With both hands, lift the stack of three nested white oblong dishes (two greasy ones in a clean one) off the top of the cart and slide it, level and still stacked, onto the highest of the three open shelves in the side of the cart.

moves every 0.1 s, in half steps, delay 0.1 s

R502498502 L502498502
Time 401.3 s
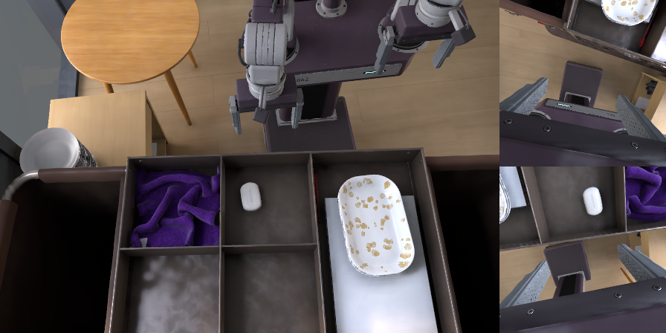C567 R504708360500600500400500492110e510655421 L578689382500600500400500492110e597654432

R510506497498498498500 L505508493500500502500
R522516489497496494500 L511522479501498506500
R542526473492492487500 L514536457498498514500
R560532458485488480460 L515548435491498521460
R572534447479490475460 L515552421486498526460
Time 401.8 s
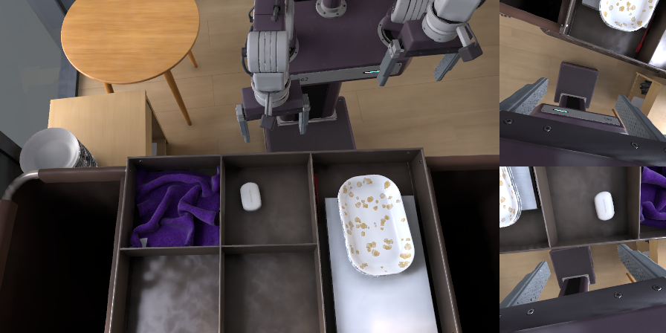C567 R510712356507600496401506488096e510655421 L580695375493600499401493491110e599655431

R574532445477492473462 L515552417482498528460
R572528447477496473500 L513552417478496527468
R571524449475498473500 L513550419476494525500
R567522448475502474500 L511548421473494523500
R561520448475506474500 L508548422471492520500
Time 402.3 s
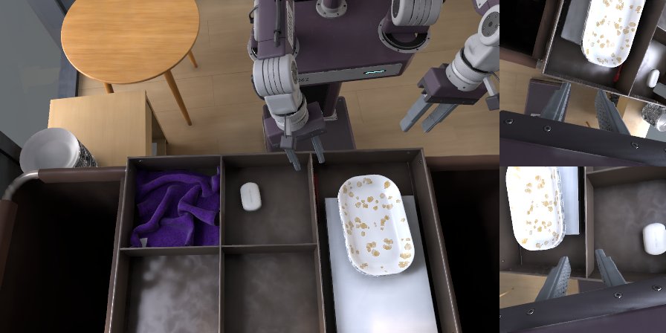C567 R529721341530593479405526480043e511656420 L583709353470594484405468491042e605655428

R556520447475512476500 L504548426469492518500
R545520448475516476500 L502548428470490516500
R533520452477520479500 L501550436468488512500
R520520454478524483500 L499552443469488506500
R509522465483524488500 L499552462476488501500
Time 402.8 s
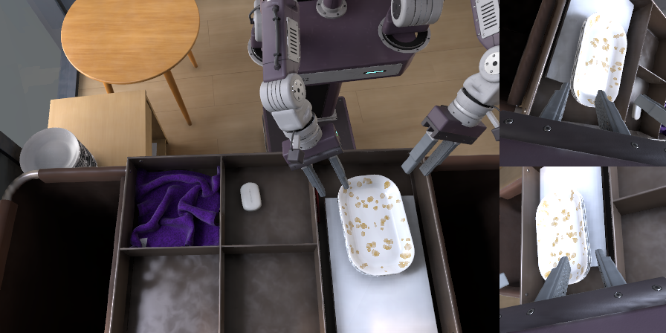C567 R541727328542580457410540485043e512656419 L584723334460582458412454494042e608656426

R501522480491520493500 L501548480486490498500
R497516492494512497500 L501532494492494499500
R498508500 L500514500
hold
hold
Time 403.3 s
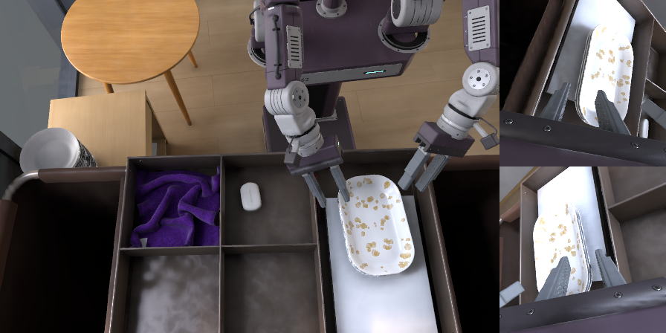C567 R542731323540575447410543493043e513656419 L584732330463577449412453494042e607657425

hold
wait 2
R500496502 L499498504
hold
R499496504
hold
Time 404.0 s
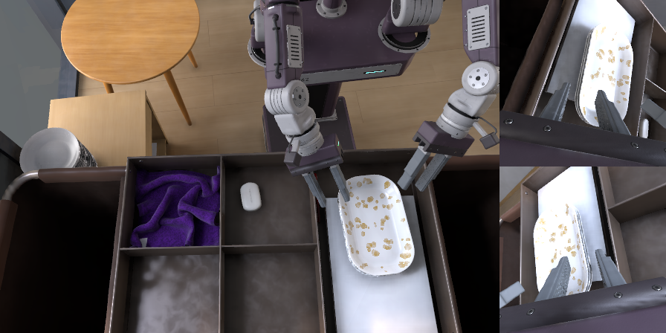C567 R542731324540575447410543493043e513656419 L584732330463577449412453494042e607656425

hold
R502502498 L498500500
R510514487494504499500 L494512487494496499500
R520528474488506498500 L487526474488492498500
R522538469484508498500 L484536468484490498500
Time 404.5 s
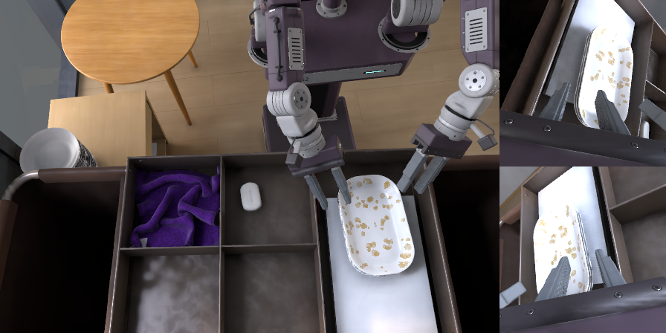C567 R543733322540573444410543493043e513656418 L583733328464576446412454493042e607657424

R520538470484508498500 L484536468484492498500
R515534476486508498500 L485532474486492500500
R515526482488506498500 L489524478488494500500
R510518487490504501500 L492516485490494499500
R507512491494504501500 L493512491492496499500
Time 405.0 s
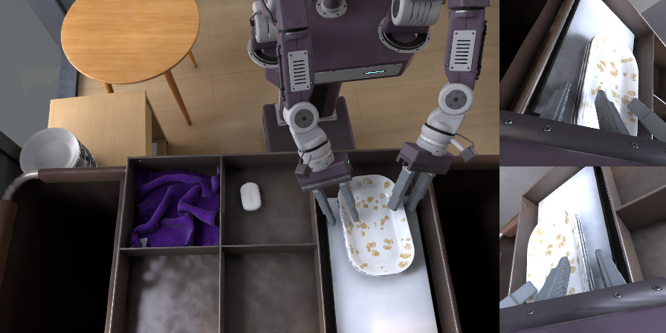C567 R547741315537566435411544493043e516660411 L580741321468570436412453493042e604660419

R505506495496502499500 L497506496
R502504498496502499460 L499504496498498500460
R502504498496502499460 L499504496498498500460
R502504498498500500460 L496504497496500499460
R502502498498500500478 L498502500498500500466
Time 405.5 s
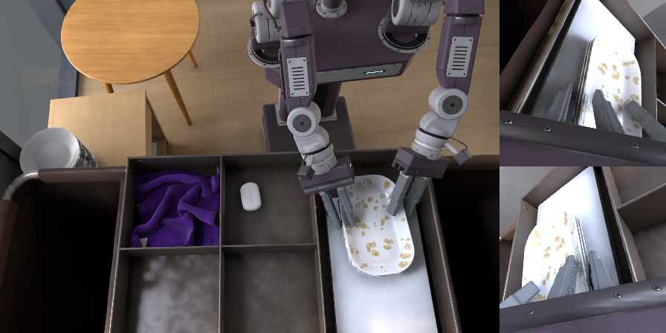C567 R549744313536563431410544493017e518661409 L579744319470567432412454493022e603661417

hold
hold
hold
hold
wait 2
R500494500 L500492502
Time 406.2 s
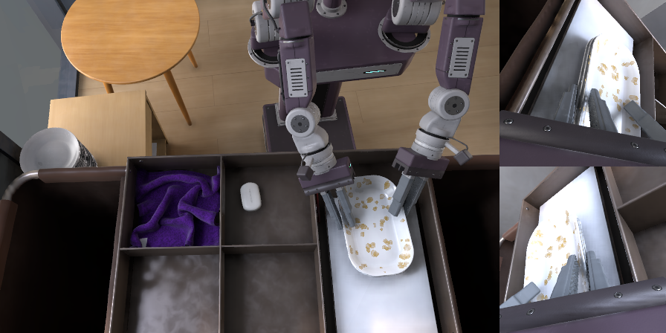C567 R549744313537562430411545493017e517661409 L579744318469566432412452493021e603661416

R500484500 L500482502
R500468500 L498468502
R499452504 L497454504
R501440504 L499442506
R499434504 L497436506
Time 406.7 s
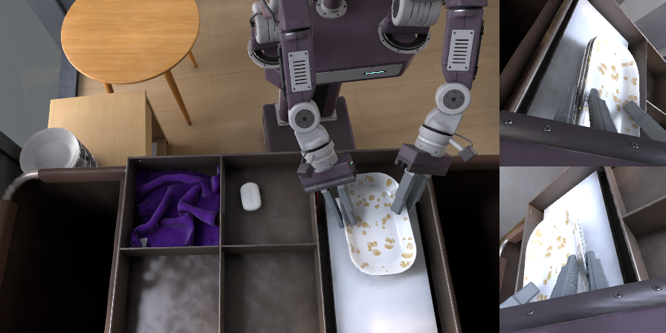C567 R549737312537562431411545494017e517660412 L579737318469567432412452492020e603660419

R483430510499502504500 L481434508499504496500
R461434519499506504500 L460438513499506496500
R433456531500512502500 L433458521499510496500
R412482543498514502500 L411482529499514496500
R401496547497516504500 L399496531499516496500
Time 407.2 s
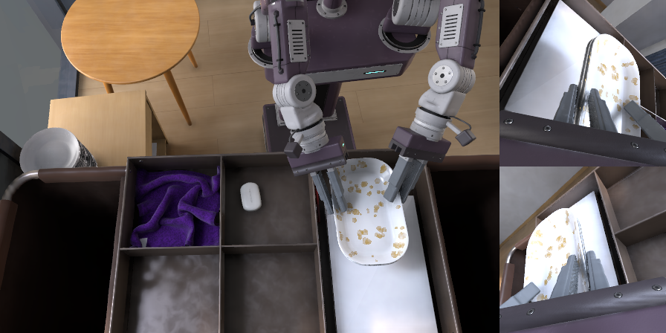C567 R539724317533563429411545498017e514655422 L569724321466567433412452497020e602656426

R399500549499516504500 L399500533501518496500
R401502549501516504500 L399502533500518498500
R403502550499516504500 L401502533500518498500
R402500552499518504500 L400500535501518496500
R404500556499518504500 L402500539501518496500
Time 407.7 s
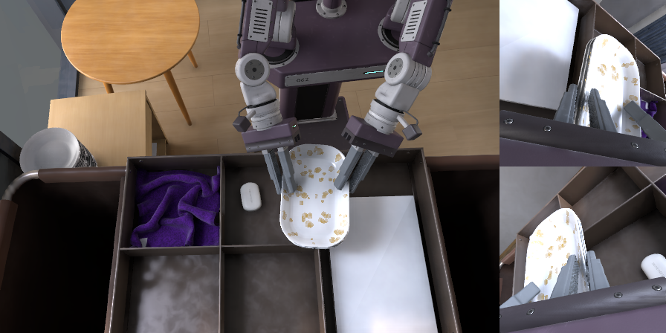C567 R512724329524562425412546510017e510652434 L543724329457566439412453509020e595657426

R407500560501516506500 L405500544500518498500
R413500565501516506500 L409502548498518498500
R416500570499518506500 L412500553498518498500
R420500574499518504500 L414498557498518498500
R423500579501516504500 L417500562501518496500
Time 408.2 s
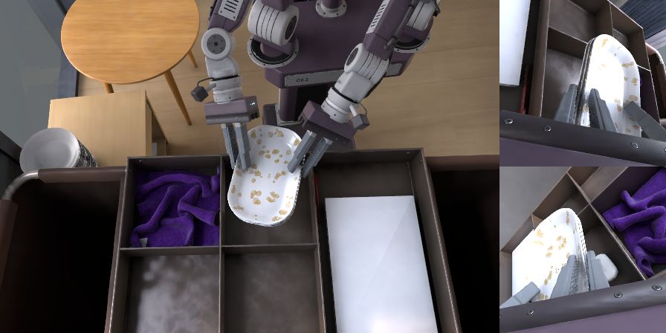C567 R488724345512562422414546523017e510650443 L518724340449566445415453522020e588658427

R427500581501516504500 L421500566501518496500
R432500584501516504500 L426500569500518498500
R436500588501516504500 L430500571500518498500
R439500591501518504500 L433500576498518498500
R443500593501516504500 L435500578499516496500
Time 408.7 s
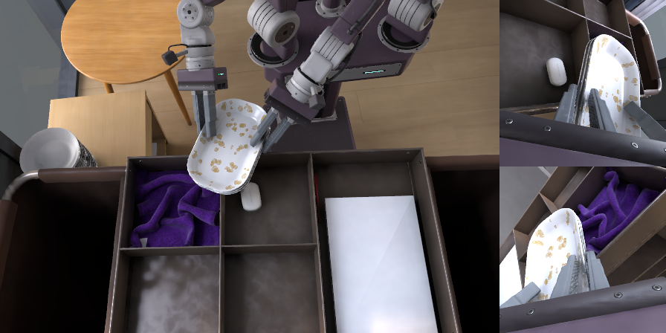C567 R468725366501562422418546535017e515650448 L497725357441566453419452534020e582659430

R445502594503516504500 L439500581499516496500
R447502594503516504500 L441500581501518496500
R449502596501516504500 L439500581500518498500
R449500594501516504500 L441500579498518498500
R457500583503514504500 L448500572499516496500
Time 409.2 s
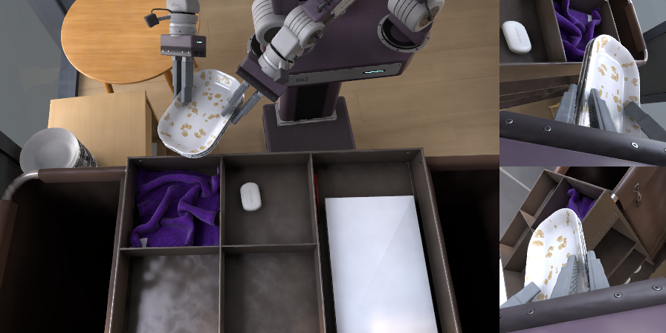C567 R453725391490562422424546546017e515650447 L481725378435566462424452545020e577659435

R462500570503512504500 L456500561499512496500
R473500553503510504500 L468500546498510498500
R483500538 L477500533498508498500
R493500519501504504500 L490498517
L497498506
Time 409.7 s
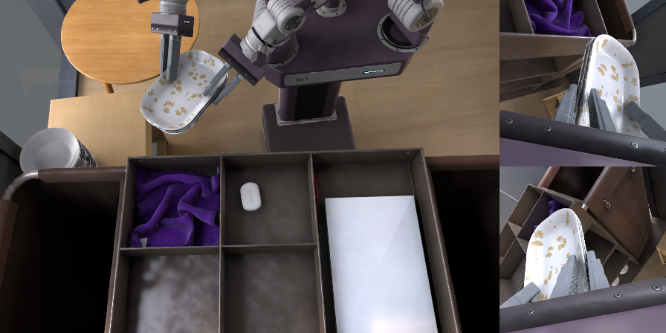C567 R444725406483562424428545553017e510650447 L471725391433566467428452551020e572661438

R504498499
hold
hold
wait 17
R506500499 L504502499
R506506499e506506499 L504506499e496510499
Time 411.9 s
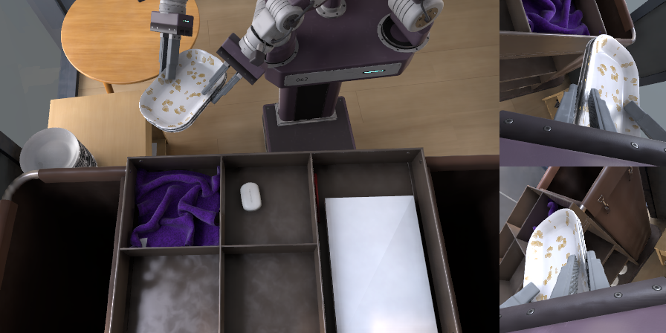C567 R444725406483562424428545553017e510650447 L470725391433566467429452551020e572661438

R506514499e506516499 L504514499e496518499
R506520499e506524499 L504522499e496526499
R504528499e506532499 L502530498e496534499
R504536497e506540499 L502538498e496542499
R506544497e504544499 L504544499e496546499
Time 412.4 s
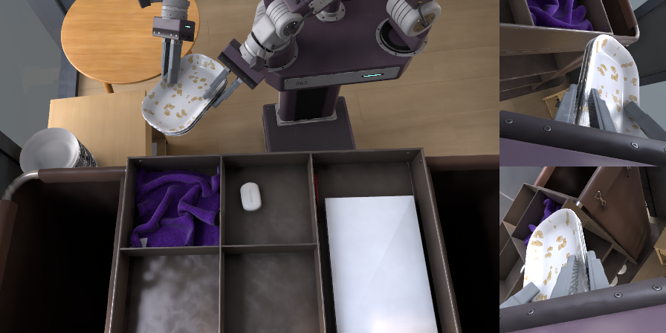C567 R444731406482562424428545553017e510655447 L470731391432566468429452551020e572666438

R506548499e502544500 L504550499e496546499
R506550499502500502500e500544500 L504550499e494546497
R504548499e502542500 L502548498e494546497
R504542499e504542499 L502544498e496544499
R506540499e506542499 L502540498e498544500
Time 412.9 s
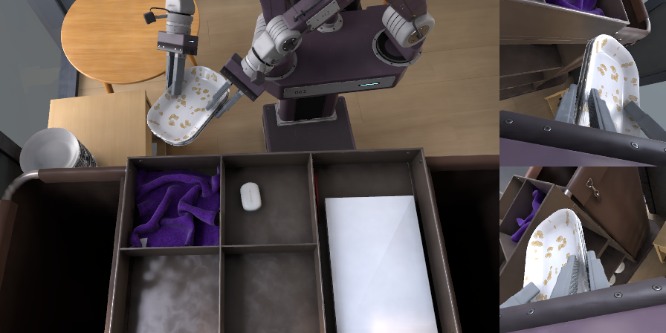C567 R444744406483562424428545553017e509666447 L470744391433566468429452551020e571677438

R506540499e506542499 L504540499e498544500
R506538499e506542499 L504538499e498544500
R504540499e506542499 L502540498e496544499
R504538499e506542499 L502540498e498544500
R504538497e508542499 L502538498e498544500
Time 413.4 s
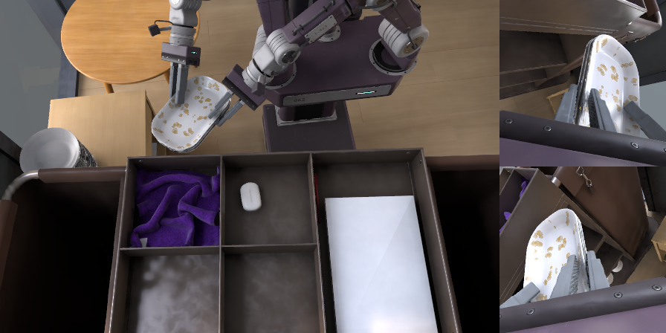C567 R444756406483562424428545553017e509678447 L470756391433566468428452551020e571688438

R506540497e506542499 L504540499e498544500
R506540499e506542499 L504540499e498544500
R504538499e506542499 L502540498e498544500
R504540499e504542499 L502542498e496546499
R504542499e506542499 L502542498e496544499
